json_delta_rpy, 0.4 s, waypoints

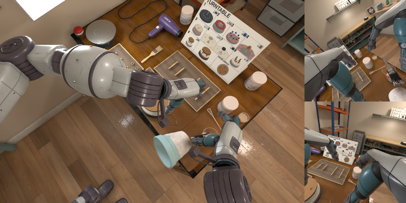R 735 -95 1093, 13 37 -92, 99 -5 12, 115, tips 22 -10 153, 34 126 155, 9 126 154. L 748 40 1091, 10 -9 -99, -96 26 -12, 113, tips 21 10 153, 33 -121 156, 9 -127 154. Base. Camera 513 -40 1695, 22 26 -94, 73 -68 -1

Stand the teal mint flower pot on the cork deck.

{"right": {"position": {"x": -32.5, "y": -14.6, "z": -30.3}, "rotation": {"roll": -10.9, "pitch": -7.5, "yaw": 7.4}, "grip": 0.91, "thumb": {"thumb_x": 0.0, "thumb_y": 5.6, "thumb_z": 0.7}, "index": {"index_x": 0.0, "index_y": -3.4, "index_z": 0.5}, "middle": {"middle_x": 0.0, "middle_y": -5.8, "middle_z": 0.7}}, "left": {"position": {"x": -35.9, "y": 6.9, "z": -28.0}, "rotation": {"roll": 6.3, "pitch": -9.7, "yaw": -10.3}, "grip": 0.90, "thumb": {"thumb_x": 0.0, "thumb_y": -5.4, "thumb_z": 0.4}, "index": {"index_x": 0.4, "index_y": -1.7, "index_z": -1.7}, "middle": {"middle_x": 0.0, "middle_y": 5.6, "middle_z": 0.1}}, "base": {"forward": 0.0, "left": -0.1, "turn_left": 0.0}}
